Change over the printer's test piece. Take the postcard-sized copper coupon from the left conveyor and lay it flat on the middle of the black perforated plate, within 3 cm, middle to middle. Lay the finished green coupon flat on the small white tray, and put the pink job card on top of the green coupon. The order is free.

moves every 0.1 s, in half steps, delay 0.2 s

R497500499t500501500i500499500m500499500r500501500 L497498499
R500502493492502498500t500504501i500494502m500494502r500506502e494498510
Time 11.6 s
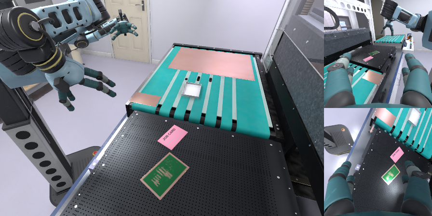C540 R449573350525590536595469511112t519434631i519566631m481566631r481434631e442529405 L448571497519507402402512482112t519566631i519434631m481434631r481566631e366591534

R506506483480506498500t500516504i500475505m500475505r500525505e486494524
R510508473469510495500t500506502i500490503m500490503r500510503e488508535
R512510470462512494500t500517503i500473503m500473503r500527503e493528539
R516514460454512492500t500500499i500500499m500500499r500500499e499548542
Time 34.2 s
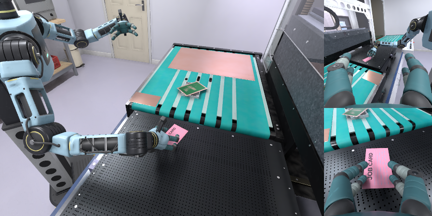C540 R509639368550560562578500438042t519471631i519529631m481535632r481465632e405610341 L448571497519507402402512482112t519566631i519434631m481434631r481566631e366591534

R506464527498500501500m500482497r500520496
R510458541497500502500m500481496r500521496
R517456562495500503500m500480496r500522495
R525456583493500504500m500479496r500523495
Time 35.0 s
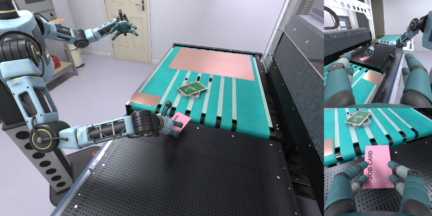C540 R513630380548564560578500438042t519471631i519529631m481535632r481465632e411608342 L448571496519507402402511482112t519566631i519434631m481434631r481566631e366591534

R542478640493502504500m500474493r500527493
R543482642495506503500m500473493r500528492
R541486643497510502500m500472492r500529492
R542488644500514500500m500471492r500530491
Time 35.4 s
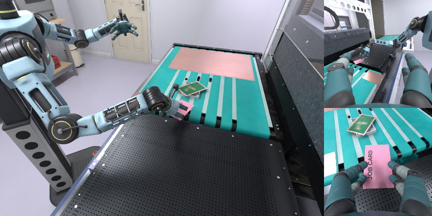C540 R519626401545569557578500438042t519471631i519529631m481535632r481465632e422606350 L448571496519507402402511482112t519566631i519434631m481434631r481566631e366591534

R542494644500520500500m500470491r500531491
R542498644501524497500
R542502644501528497500m500469490r500532490
R539508644501530497500m500468490r500533490
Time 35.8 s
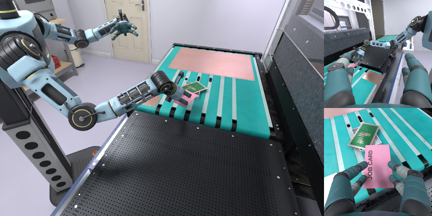C540 R526625423547571553574501433042t519471631i519529631m481535632r481465632e432604364 L448571496519507402402511482112t519566631i519434631m481434631r481566631e366591534

R538514637499530498500m500467489r500534489
R534518626499528498500m500466489
R529522610499524498500m500465488r500535488
R523528591501520497500r500536487
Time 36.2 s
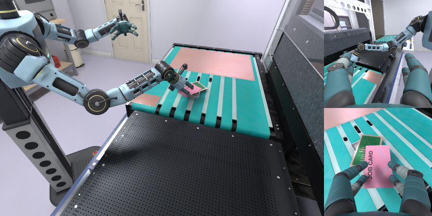C540 R534626444555570545563501422042t519471631i519529631m481535632r481465632e437601382 L448571497519507402402511482112t519566631i519434631m481434631r481566631e366591534

R515530570501514497500m500464487r500537487
R508530546m500463486r500538486
R503526529
R499520514500502500500m500462486r500539486
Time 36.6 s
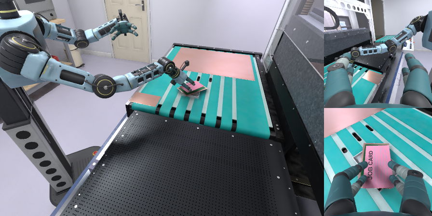C540 R539630460560570538553500415042t519471631i519529631m481535632r481465632e440594398 L448571497519507402402511482112t519566631i519434631m481434631r481566631e366591534

R497514506m500461486r500539485
hold
Rm500460485r500540485
R496500498
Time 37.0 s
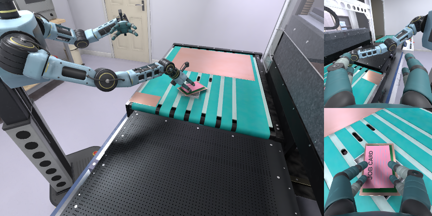C540 R539634463561570537552500415042t519471631i519529631m481535632r481465632e440590403 L448571497519507402402511482112t519566631i519434631m481434631r481566631e366591534

Rm500459485r500541485
hold
Rm500458484r500542484
Rt500486501i500514500m500469491r500530491
R494498497t500474500i500526500m500482498r500518498
Rt500472500i500530500m500492503r500508503
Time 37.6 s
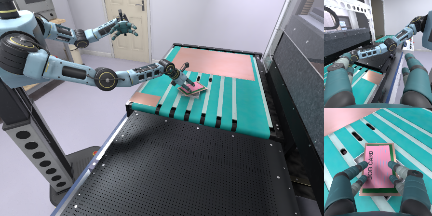C540 R540635464561570537552500414043t519470631i519529631m481535632r481465632e440590403 L448571497519507402402511482112t519566631i519434631m481434631r481566631e366591534

Rt500480499i500522499m500497504r500502504
Rm500503504r500497504
Rm500509502r500491502
Rm500514500r500486500
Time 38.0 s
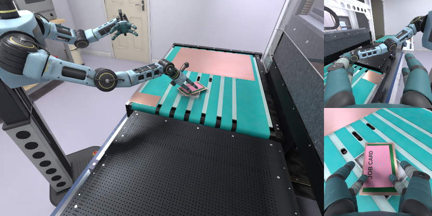C540 R539634463561570537552500414102t519441631i519558632m481534635r481466635e440590403 L448571497519507402402512482112t519566631i519434631m481434631r481566631e366591534

Rm500518498r500482498
Rm500518496r500482496
Rm500517496r500485496
R496494498m500512496r500490496
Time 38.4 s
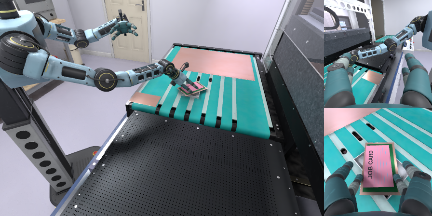C540 R539635463561570537552500414106t519439631i519561631m481548635r481451635e440590403 L448571497519507402402511482112t519566631i519434631m481434631r481566631e366591534

Rm500506498
R496490498
R494484497
R491476496
